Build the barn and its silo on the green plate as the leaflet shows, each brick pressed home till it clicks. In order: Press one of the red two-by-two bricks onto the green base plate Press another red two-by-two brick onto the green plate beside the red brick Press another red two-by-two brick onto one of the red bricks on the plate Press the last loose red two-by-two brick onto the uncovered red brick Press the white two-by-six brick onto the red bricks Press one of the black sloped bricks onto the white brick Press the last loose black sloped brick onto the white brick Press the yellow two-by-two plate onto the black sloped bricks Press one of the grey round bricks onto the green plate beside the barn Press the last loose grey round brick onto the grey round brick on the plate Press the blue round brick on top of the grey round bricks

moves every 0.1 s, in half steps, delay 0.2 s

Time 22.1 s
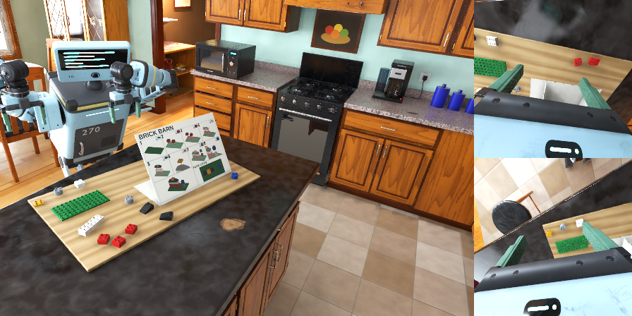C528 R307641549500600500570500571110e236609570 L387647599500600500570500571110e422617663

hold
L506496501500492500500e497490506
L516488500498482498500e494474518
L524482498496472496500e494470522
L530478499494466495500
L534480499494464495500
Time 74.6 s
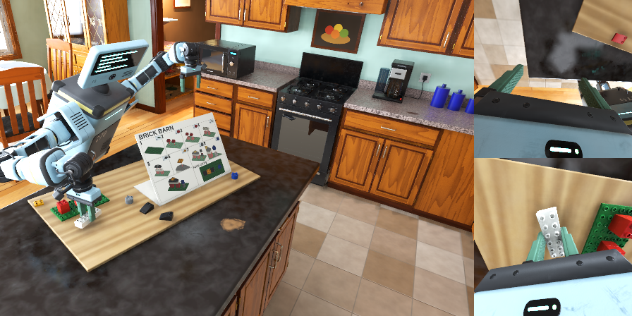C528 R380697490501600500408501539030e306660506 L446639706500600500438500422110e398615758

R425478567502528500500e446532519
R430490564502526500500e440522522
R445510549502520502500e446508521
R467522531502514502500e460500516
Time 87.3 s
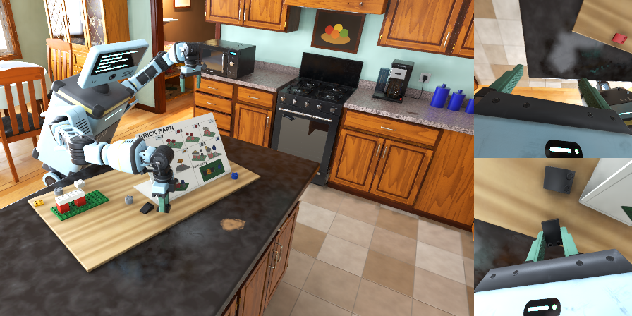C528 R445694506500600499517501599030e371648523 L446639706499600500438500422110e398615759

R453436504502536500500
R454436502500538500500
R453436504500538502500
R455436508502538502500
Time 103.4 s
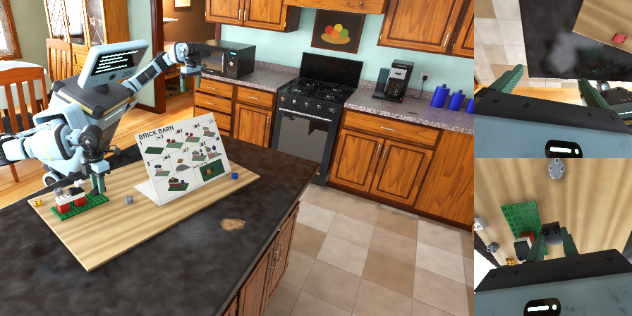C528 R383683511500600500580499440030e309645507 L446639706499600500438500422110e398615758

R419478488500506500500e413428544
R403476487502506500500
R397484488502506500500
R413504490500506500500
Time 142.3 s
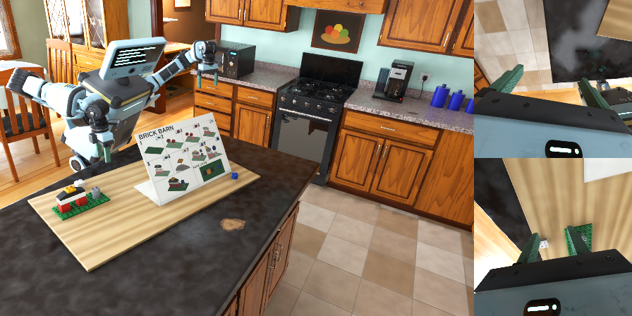C528 R373676559500600500575500434054e299605572 L468639728500600500427500432110e428615786

B499514516
B498517519
B498520521
B498522524
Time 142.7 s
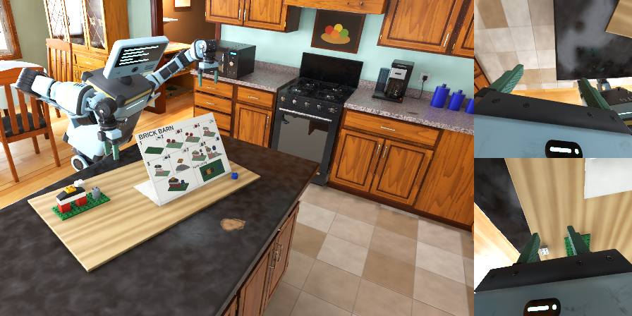C528 R380676566500600500578500437054e305605575 L468639739500600500430500429110e426615795

B498525527
B497527530
B497529532
B497531534
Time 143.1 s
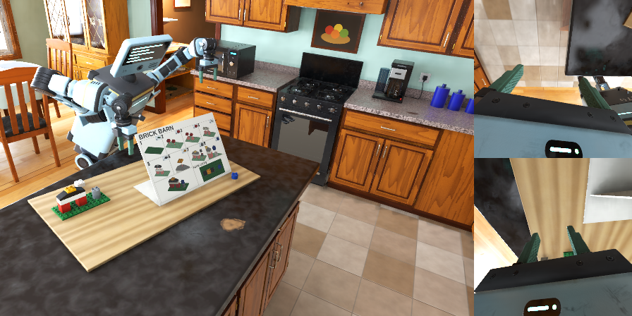C528 R392676580500600500583500444054e315605583 L466639759500600500436500423110e421615811

B497532536
B496534538
B496535539
B496536540
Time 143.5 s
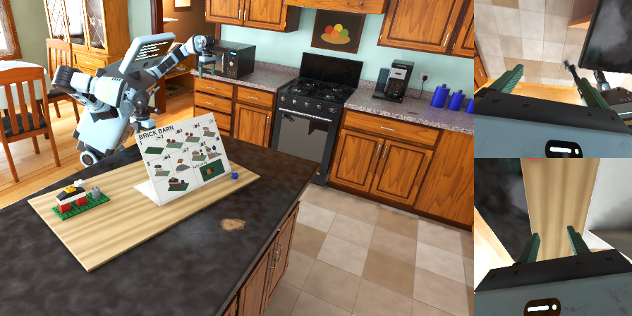C528 R407676601500600500588500453054e330605595 L461639787500600500444500417110e411615832

B496538541
B496539542
B496539543
B496539543
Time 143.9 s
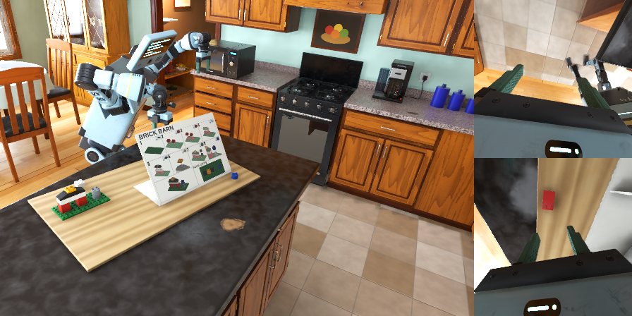C528 R421676627500600500593500464054e345605612 L452639818500600500455500411110e397615857

B496539543
B496539543
B496538543
B496538542
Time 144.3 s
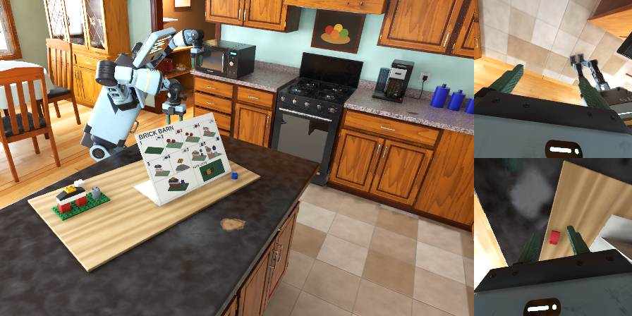C528 R433676657500600500597500477054e360605631 L438639850500600500467500406110e378615881

B496537541
B496536539
B496535538
B496533537
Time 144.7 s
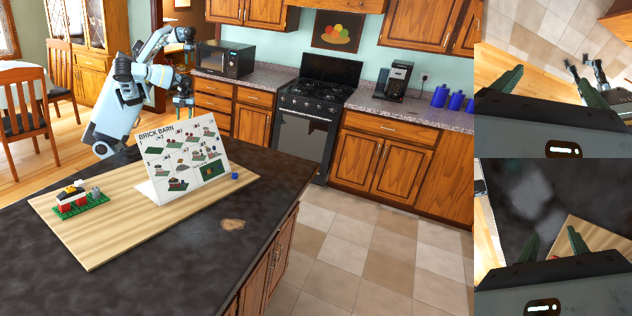C528 R440676686500600500599500489054e371605652 L420639879500600500480500402110e357615902

B497532536
B497530533
B497528530
B497526528
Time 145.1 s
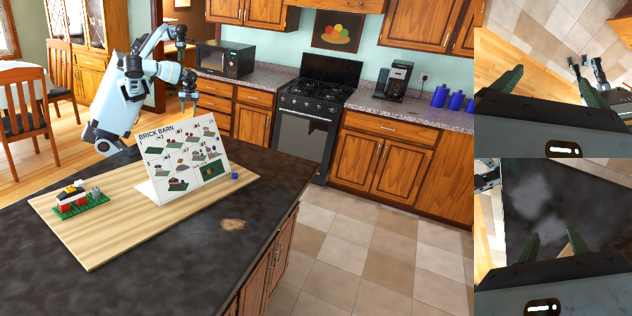C528 R443676713500600500600500501054e379605671 L402639902500600500491500400110e336615918

B498523526
B498521524
B499518521
B499516517
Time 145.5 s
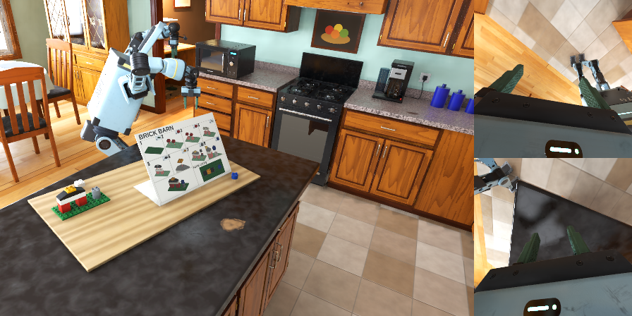C528 R444676733500600500600500509054e383605686 L387639918500600500499500400110e319615929

B499513514
B499510511
B499507508
B500505505
